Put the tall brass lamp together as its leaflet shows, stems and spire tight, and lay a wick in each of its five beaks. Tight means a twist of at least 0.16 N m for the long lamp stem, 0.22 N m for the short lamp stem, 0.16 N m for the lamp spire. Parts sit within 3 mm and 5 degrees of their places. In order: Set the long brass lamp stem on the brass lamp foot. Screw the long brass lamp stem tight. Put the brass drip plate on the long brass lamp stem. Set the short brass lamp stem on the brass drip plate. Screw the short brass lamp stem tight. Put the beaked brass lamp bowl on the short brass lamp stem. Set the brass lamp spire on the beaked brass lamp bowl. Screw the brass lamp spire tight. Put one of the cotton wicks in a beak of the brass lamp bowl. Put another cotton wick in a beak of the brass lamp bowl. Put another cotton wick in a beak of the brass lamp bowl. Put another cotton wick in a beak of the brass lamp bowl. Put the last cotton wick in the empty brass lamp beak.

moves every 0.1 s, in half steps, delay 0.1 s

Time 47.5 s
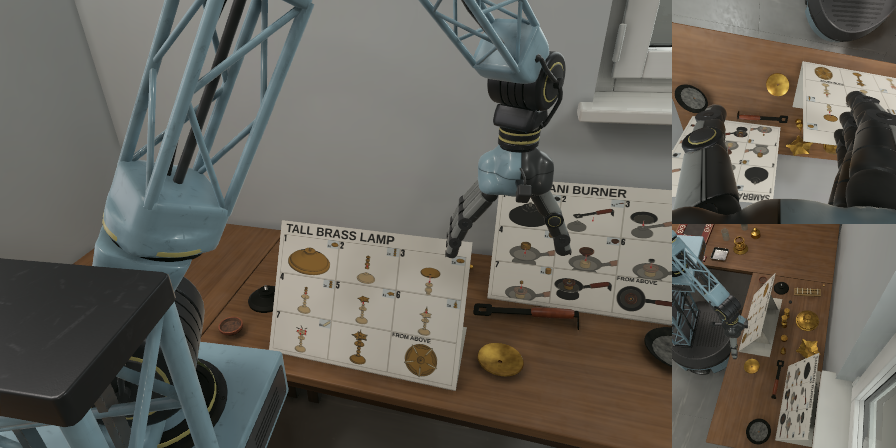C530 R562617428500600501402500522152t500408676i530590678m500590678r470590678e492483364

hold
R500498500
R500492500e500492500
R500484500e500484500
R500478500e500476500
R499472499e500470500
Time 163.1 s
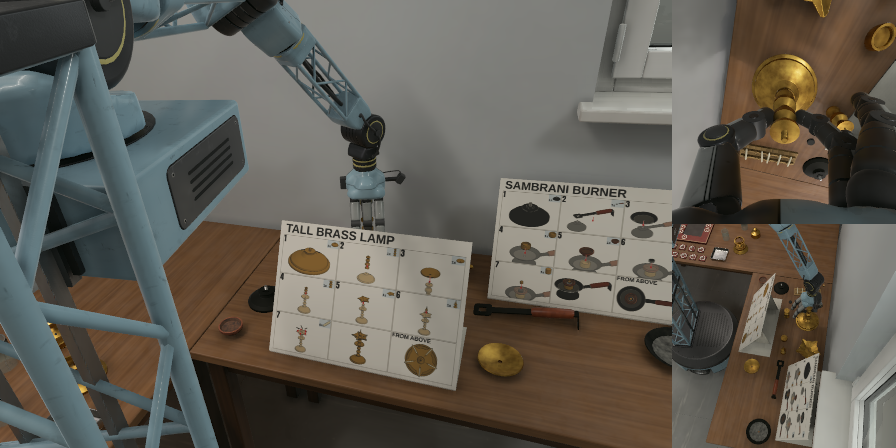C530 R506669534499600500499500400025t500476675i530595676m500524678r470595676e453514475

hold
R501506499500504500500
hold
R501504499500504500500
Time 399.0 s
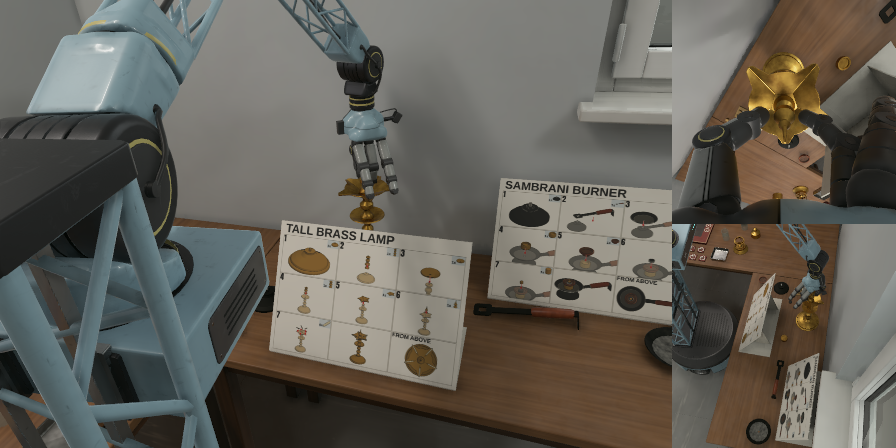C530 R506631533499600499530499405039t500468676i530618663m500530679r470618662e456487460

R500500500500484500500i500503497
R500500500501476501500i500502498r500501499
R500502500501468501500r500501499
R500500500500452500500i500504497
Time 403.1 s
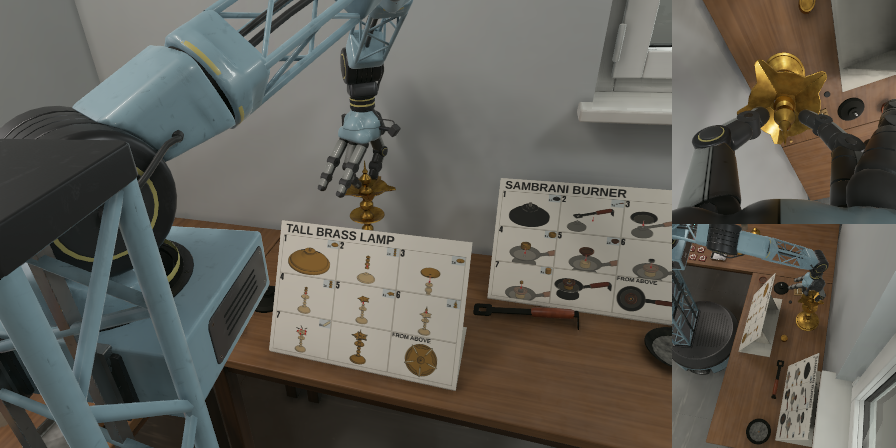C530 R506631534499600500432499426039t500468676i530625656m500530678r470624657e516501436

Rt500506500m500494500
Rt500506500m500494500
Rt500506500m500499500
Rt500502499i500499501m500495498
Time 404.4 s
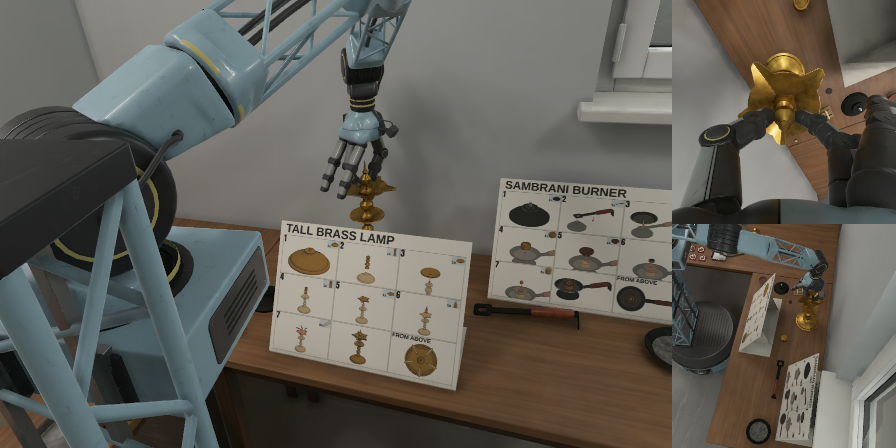C530 R506631533499600500424499434024t500476676i530609669m500523678r470609669e516501436

R500498500499580499500i500493504r500493504
R500498500499588499500
R500498500499592499500i500495502r500496502e473478513
R500496500500592500500
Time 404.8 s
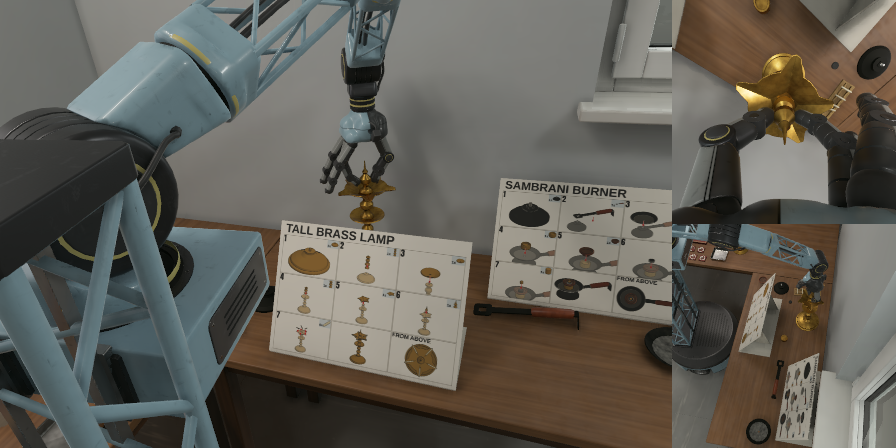C530 R506631534499600500401499485024t500475676i530601674m500523678r470601674e510496439

R499498501500592500500i500497501r500497501
R500498500499594499500i500497501
R500496500499596499500r500497501
R500498500500596500500
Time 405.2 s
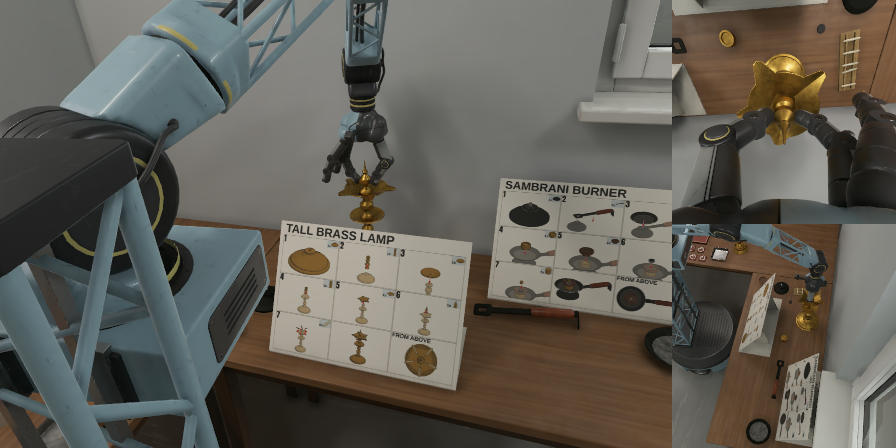C530 R506631534499600500414500551025t500475676i530596675m500523678r470597675e504492442

R500498500500596500500
R500498500499596499500e463486514
R499498499499598499500
R499498499499598499500
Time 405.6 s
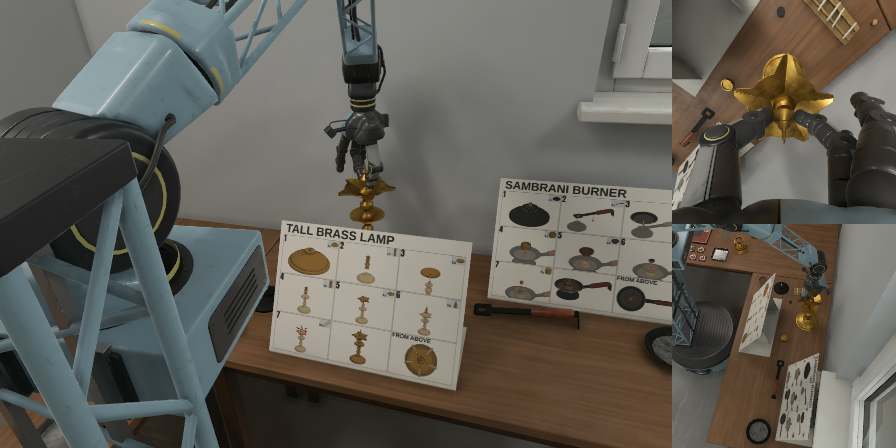C530 R506631534500600500469500595024t500475676i530595676m500523678r470595676e496488445

R500498500499600499500
R500496500499600499500
R500496500499600499500
R500498500499600499500
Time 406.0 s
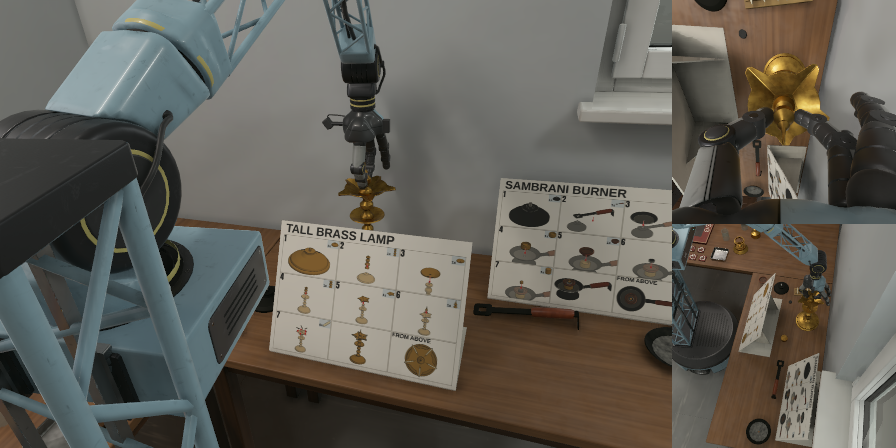C530 R506631534500600499541501591025t500475676i530595676m500523678r470595676e487486449

R500498500500602497500
R500498500501602499500e460494514
R500498500500600500500
R500498500500600500500
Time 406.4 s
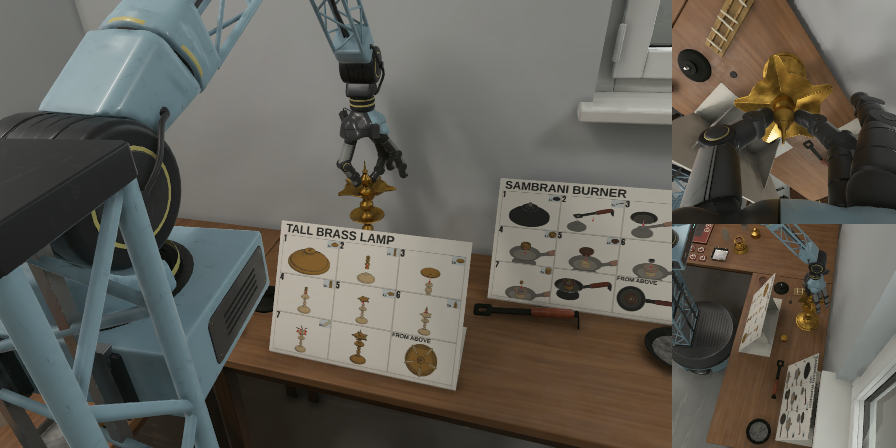C530 R506631533500600499592501538025t500475676i530595676m500523678r470595676e477485452

R499498501499600499500
R499496499499600499500
R500498500499600499500
R500498500499600499500
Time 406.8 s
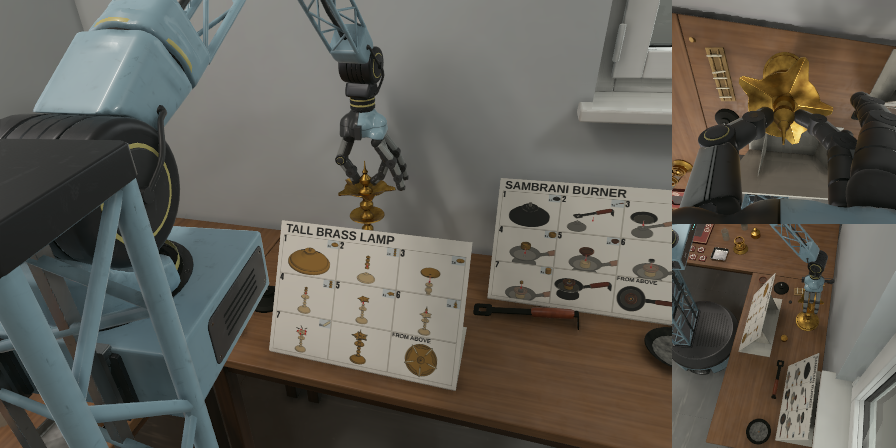C530 R506631533499600499594501466025t500475676i530595676m500523678r470595676e468485456

R500498500499594499500e463506514
R500498500499582499500
R501498499500564500500
R500498500501546499500
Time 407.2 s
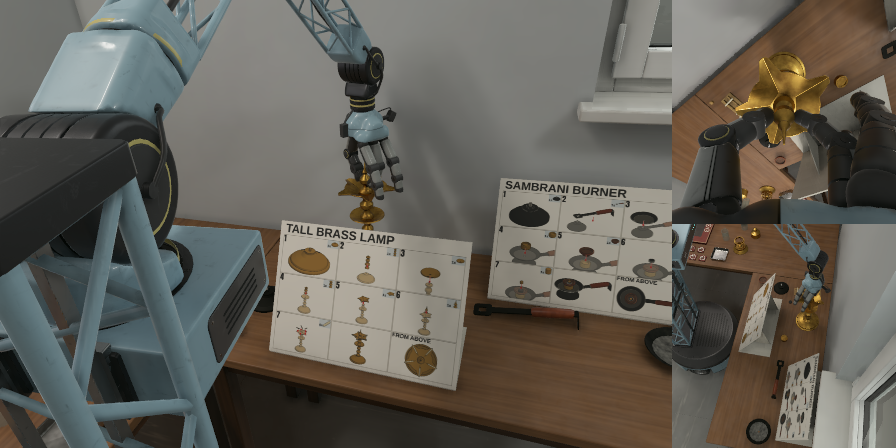C530 R506631533499600499551500414025t500475676i530595676m500523678r470595676e460486459

R500498500500528497500
hold
hold
hold
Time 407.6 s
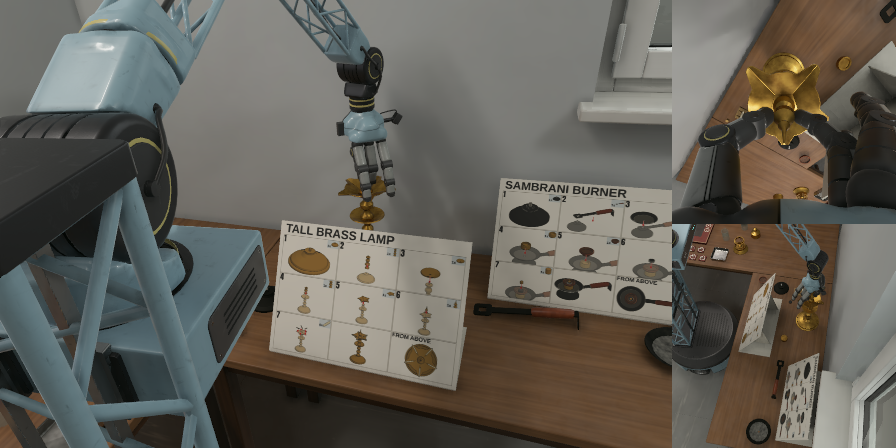C530 R506631533499600499530499404025t500475676i530595676m500523678r470595676e457487460

Rt500515495i500503499m500479492r500503499
Rt500522491m500468486
Rt500524490i500501500m500466484r500501500
Ri500499501m500465484r500498501
Ri500498501
Ri500498501
Rr500498500
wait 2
R501498499500504500500
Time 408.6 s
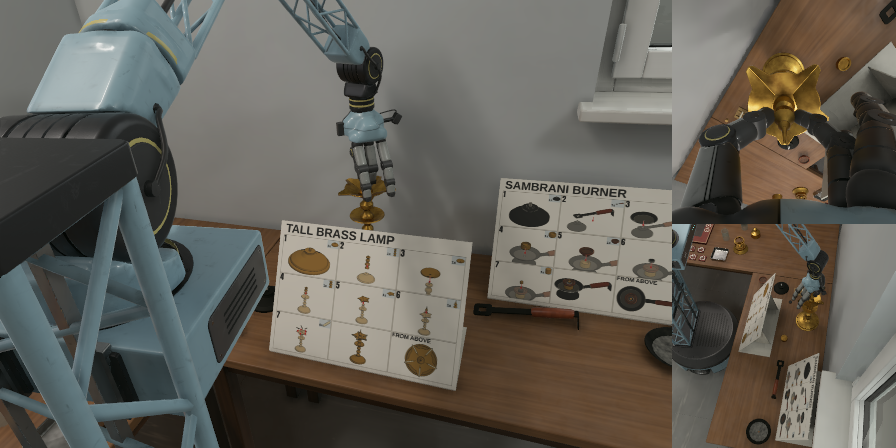C530 R506631533500600499530499405023t500476675i530595676m500522678r470594676e457487460

R501498499500508500500
R500498500500510500500
R500498500501512501500
R501498499501510501500
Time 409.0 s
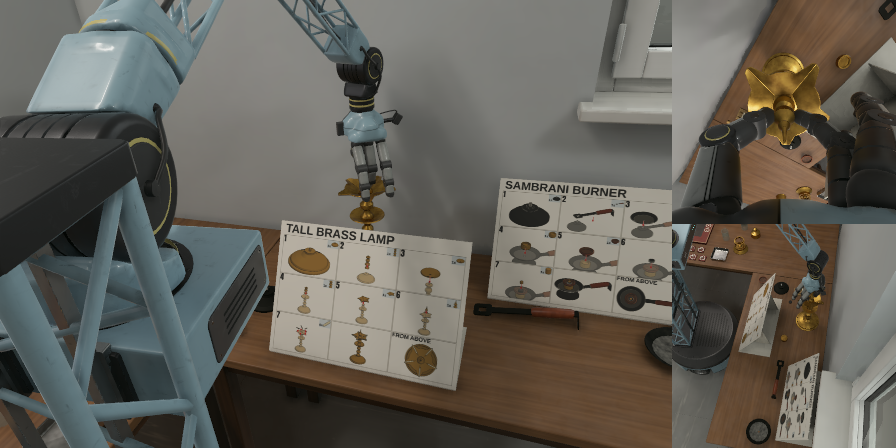C530 R506631533500600499526499403023t500476675i530595676m500522678r470595676e456487461

R501498499500510500500
R500498500500510500500
R500498500500510500500
R500498500500510500500
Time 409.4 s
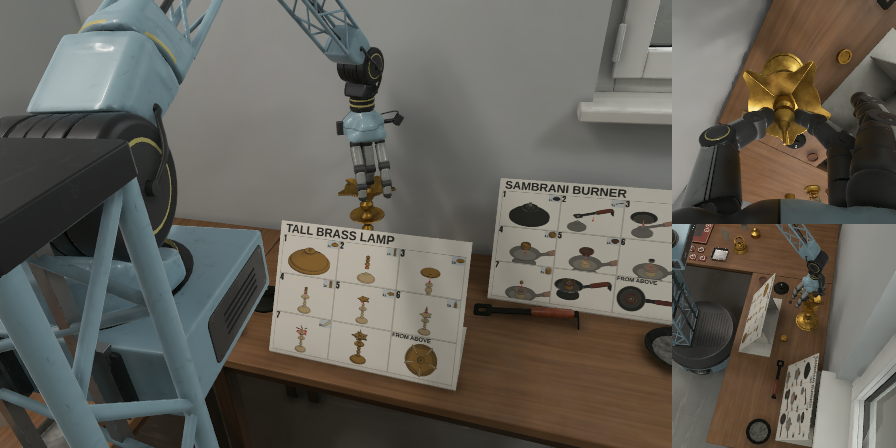C530 R506631533499600499519499402023t500476675i530595676m500522678r470595676e456488461

R500498500500510500500
R500498500500510500500
R501498499500510500500
R500498500500512500500
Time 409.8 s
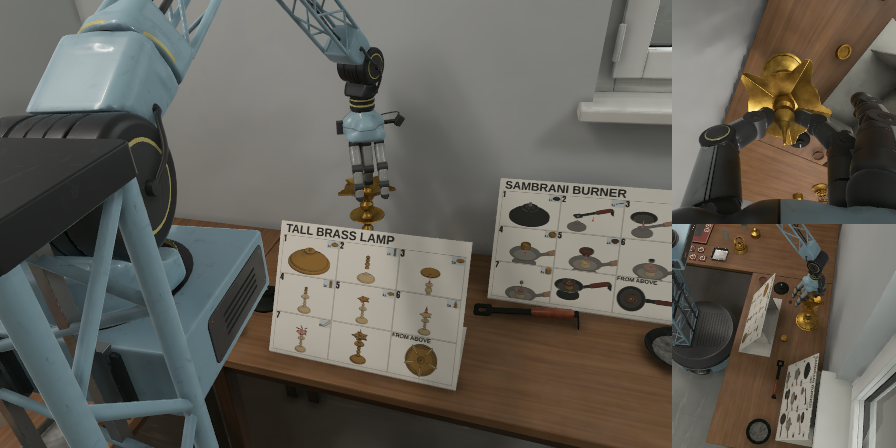C530 R506631533499600499512499401023t500476675i530595676m500522678r470595676e455488461

R500498500500510500500
R500498500500510500500
R500498500500510500500
R500498500500510500500
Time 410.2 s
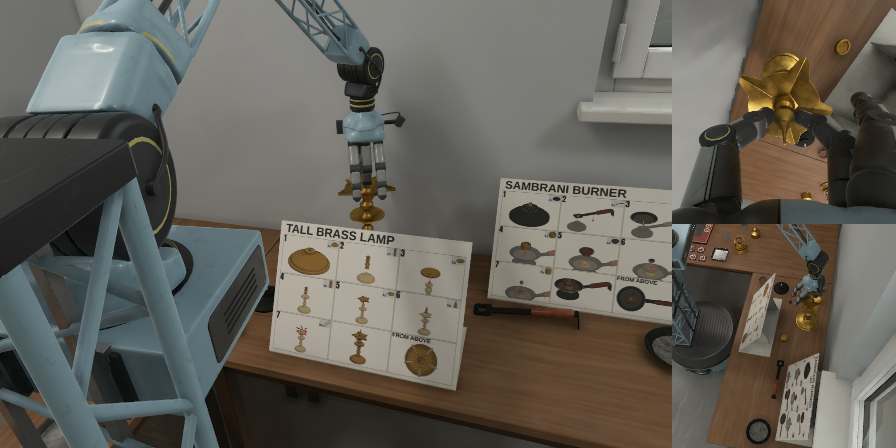C530 R506631533499600499505499400023t500476675i530595676m500522678r470595676e454488461

R500498500500510500500
R500498500500510500500
R500496500500510500500
hold
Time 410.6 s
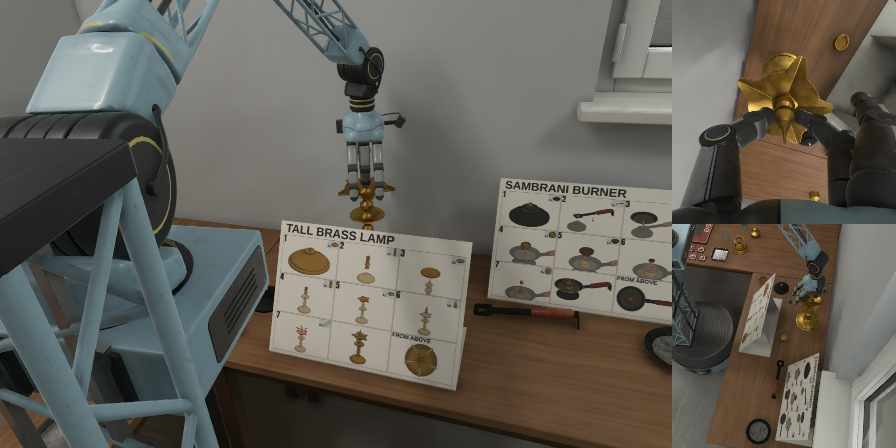C530 R506631533499600499499499400023t500476675i530595676m500522678r470595676e453489462

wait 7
R500494500
hold
hold
R500494500500506500500
R500496500500510500500
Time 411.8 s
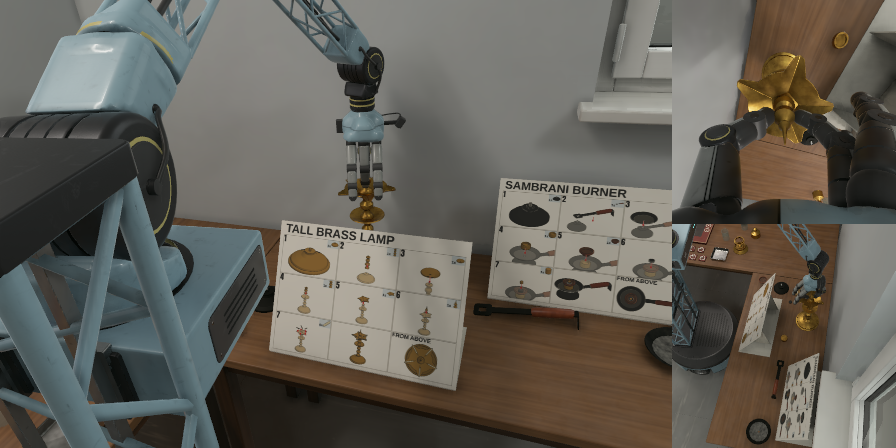C530 R506631533499600499496499400023t500476675i530595676m500522678r470595676e453489462

R501494501501512499500
R501494501501512499500
R500494500500512500500
R500494500501512501500
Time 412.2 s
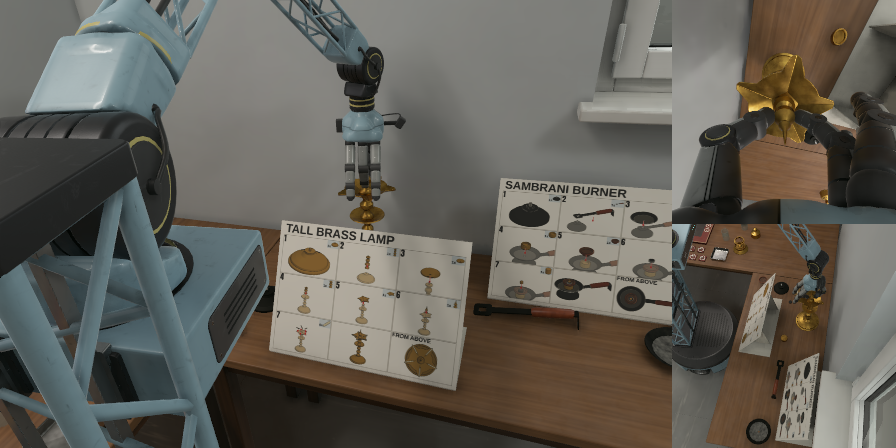C530 R506631533499600499489499401023t500476675i530595676m500523678r470595676e452489462

R500496500501512501500
R500496500500512500500
R500496500500512500500
R500496500501512499500
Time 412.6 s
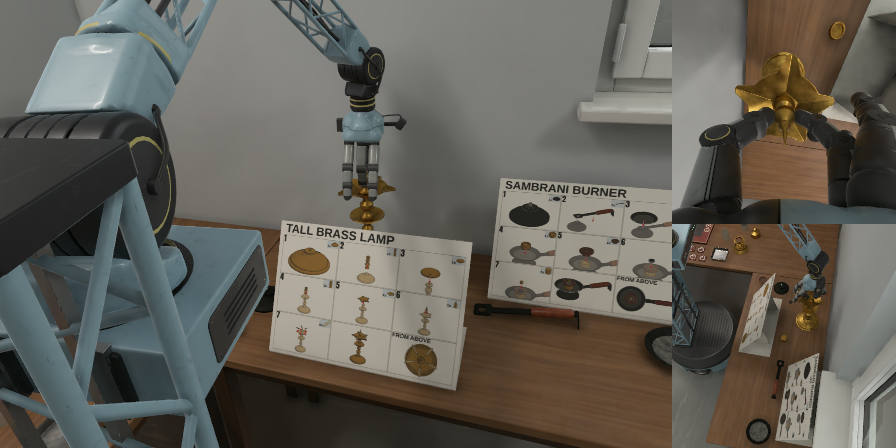C530 R506631533499600499481499402023t500476675i530595676m500523678r470595676e451490463

R501496499501512499500
R501496499500512500500
R501496499500512500500
R501496499500510500500
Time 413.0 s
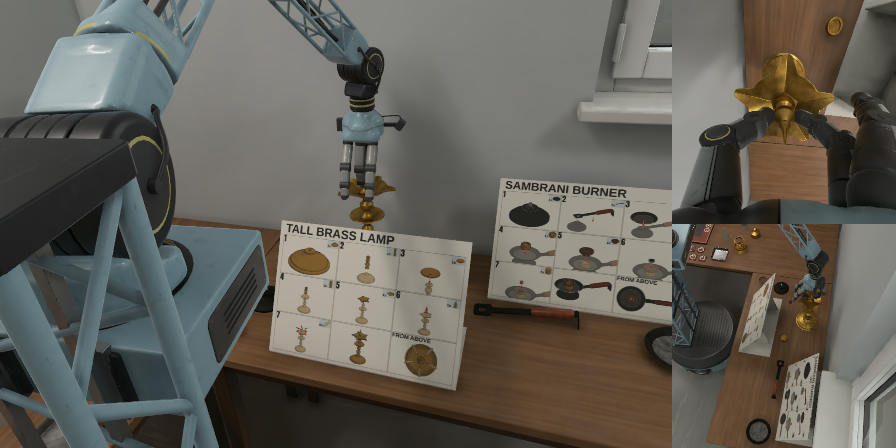C530 R506631533499600499474499404023t500476675i530595676m500523678r470595676e450490463

R501496499500512500500
R500496500500512500500
R500496500500512500500
R501496499501512499500
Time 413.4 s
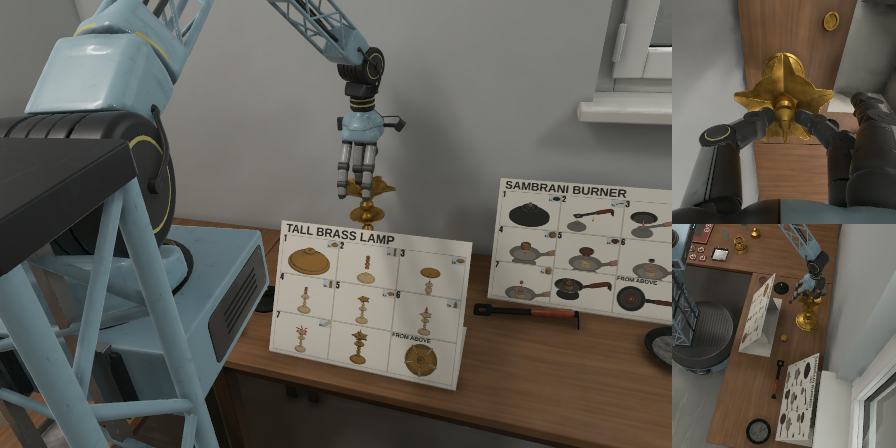C530 R506631533499600499467499406023t500476675i530595676m500523678r470595676e449490463

R501496499501512499500
R501496499500510500500
R501496499500508500500
hold
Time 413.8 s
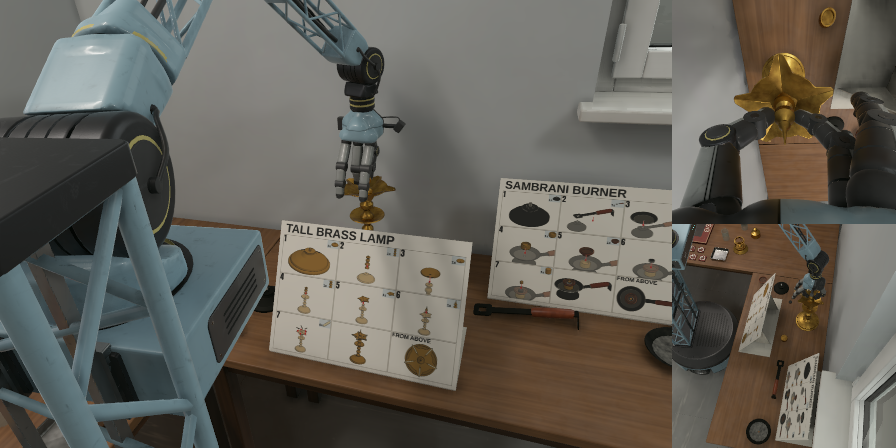C530 R506631533499600499460499408023t500476675i530595676m500523678r470595676e448491463

hold
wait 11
Rt500513496m500480493
Rt500501500m500498500
Rt500499500m500501500
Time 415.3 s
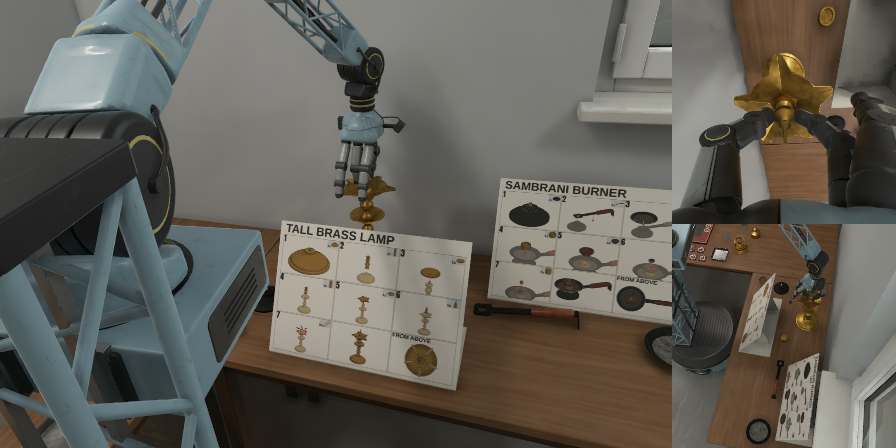C530 R506631533499600499459499409024t500476676i530595676m500523678r470595676e448491463

hold
Rt500499499m500500499
hold
Rt500496499i500502499m500504499r500502499
Rt500492500i500515492m500507499r500514493
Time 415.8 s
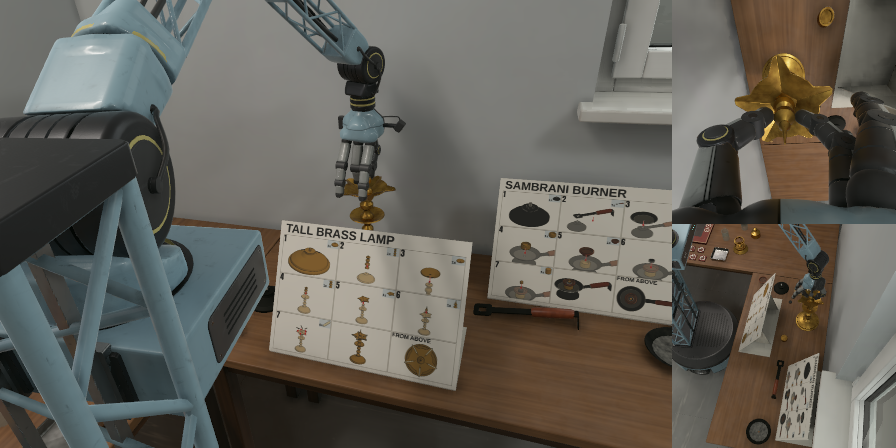C530 R506631533499600500458499409029t500474675i530595676m500525678r470595676e448490463

Rt500493500i500518489m500505500r500517491
Rt500496500i500516490r500520488
Ri500515489r500516488
Ri500512491r500512491
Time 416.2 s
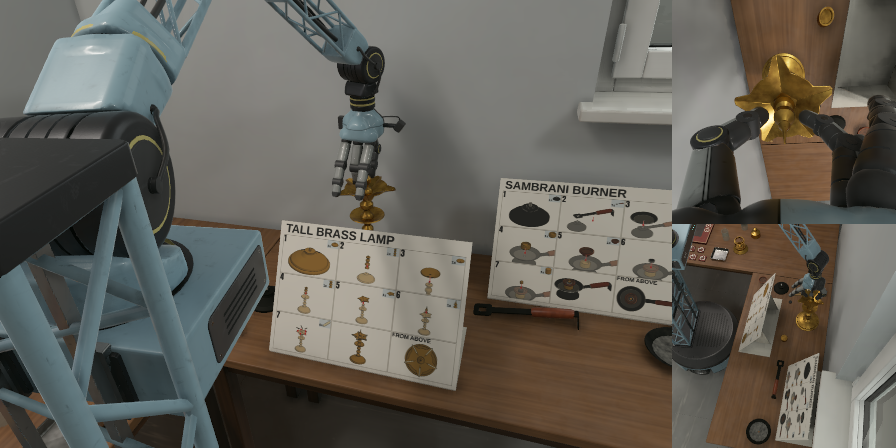C530 R506631533499600500458499409041t500467675i530614665m500531678r470615665e448490463

hold
Rr500503497
Ri500501499
Rr500501499
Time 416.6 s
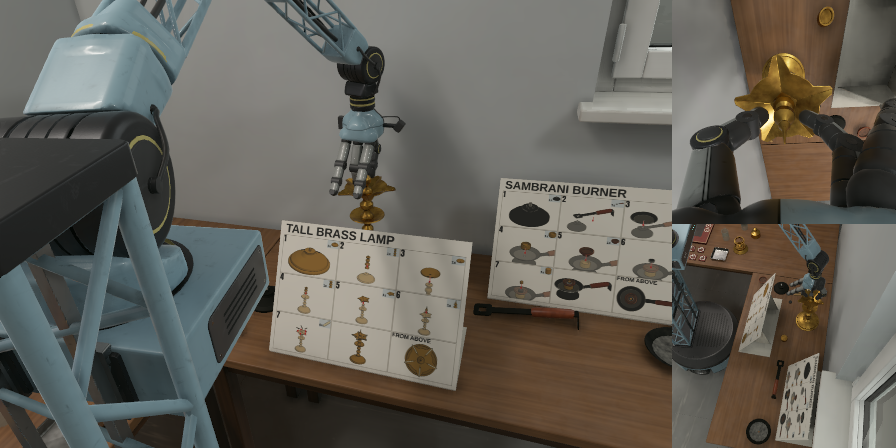C530 R506631533499600499458499409041t500467675i530624658m500531678r470623659e448490463

Rr500505496
R500502500i500502498r500505496
hold
hold
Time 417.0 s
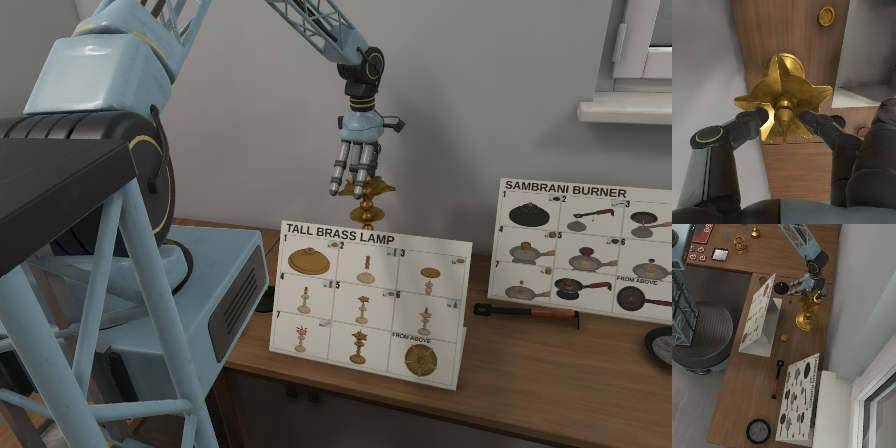C530 R506631533499600499458499409041t500467675i530623659m500531678r470625657e448491463

hold
R499490499
R499478499500498500500
R500458500
R501440501500496500500
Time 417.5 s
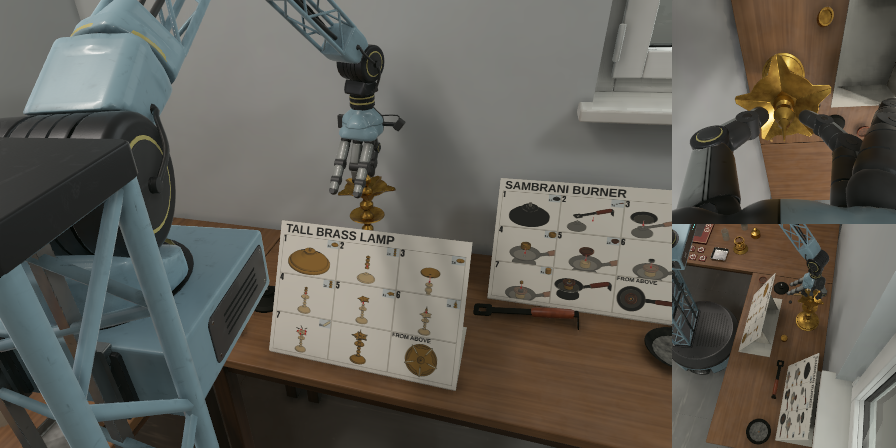C530 R506629533499600500459499409041t500467675i530623659m500531678r470623658e448489463

R497428503500496500500
R489430506500496500500
R468460519499494501500
R448494530499494501500
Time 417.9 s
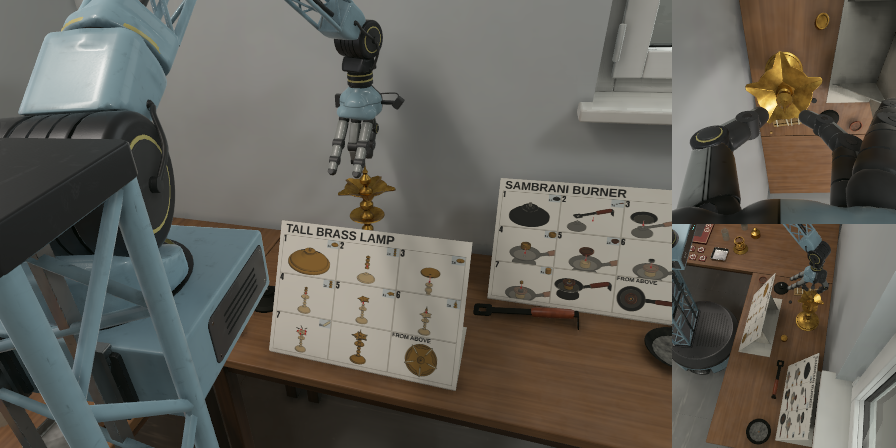C530 R505615534499600500461500408041t500467675i530623659m500531678r470623658e445482459

R432520537500492500500
R427526540500492500500
R428528541500492500500
R431532544500494500500
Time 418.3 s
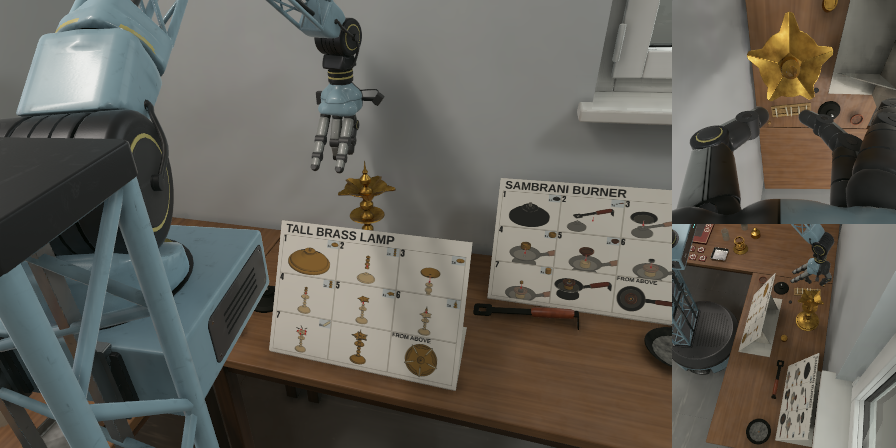C530 R492617541499600500466499406041t500467675i530623659m500531678r470623658e439484461

R427532546500492500500
R422530541500492500500
R424530537500492500500
R429536534503494500500
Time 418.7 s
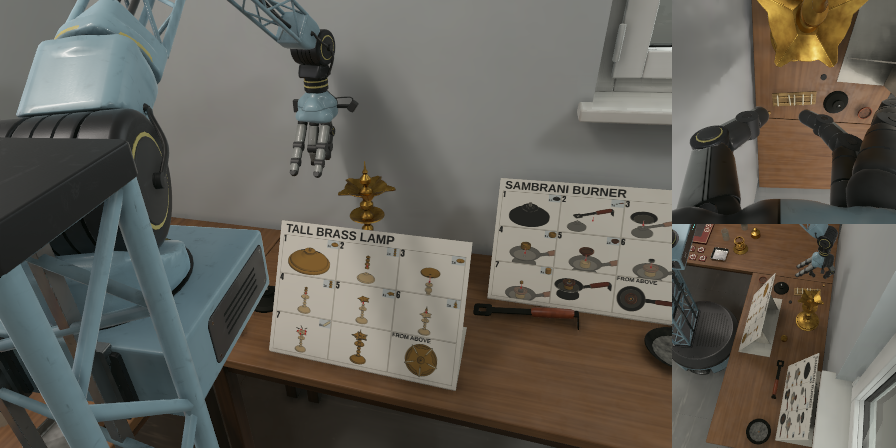C530 R477623550499600499471498404041t500467675i530623659m500531678r470623658e432492465

R441552531503494500500
R452568523
R462578519500496500500
R468582516501496501500
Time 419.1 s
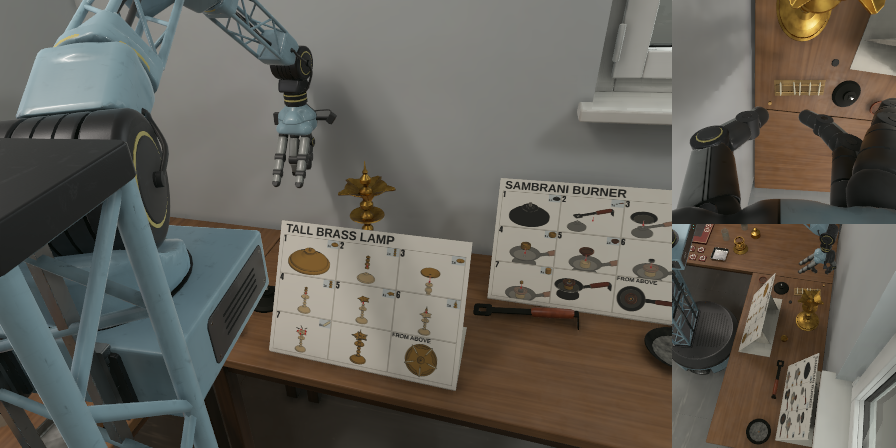C530 R463634557499600499475499403041t500467675i530623659m500531678r470623658e426501468

R470582513501496501500e479568518
R475584511
R480588509
R492586506
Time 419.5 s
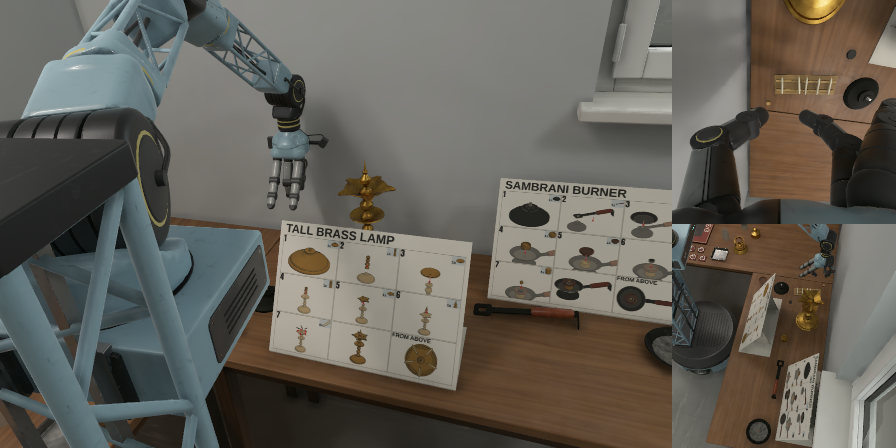C530 R457652560499600499478498403041t500467675i530623659m500531678r470623658e423516473

R499580499
R500570494
R501550496
R501528499
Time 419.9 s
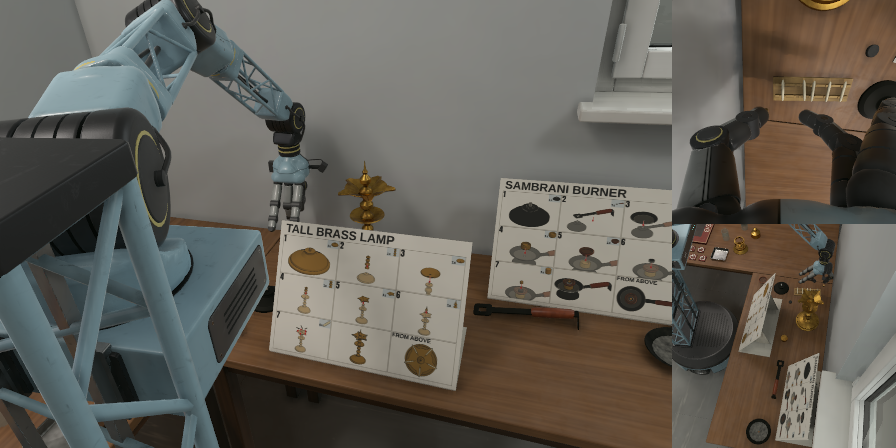C530 R456669560499600499478498403041t500467675i530623659m500531678r470623658e424529475

R500510500
hold
R500500500
hold
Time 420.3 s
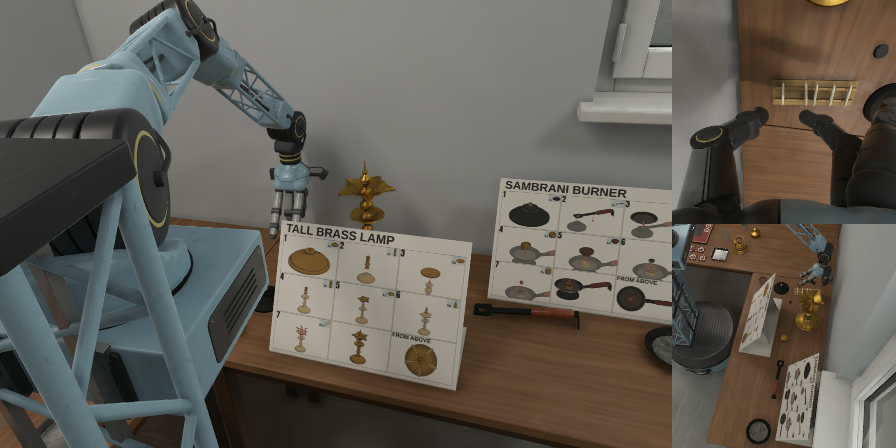C530 R456673560499600499478499403041t500467675i530623659m500531678r470623658e424532475

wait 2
R500502500500498500500t500502501i500502498m500497500
R499508501t500506501m500493500
R500518500t500509500m500490500
R501526499t500511500m500489500
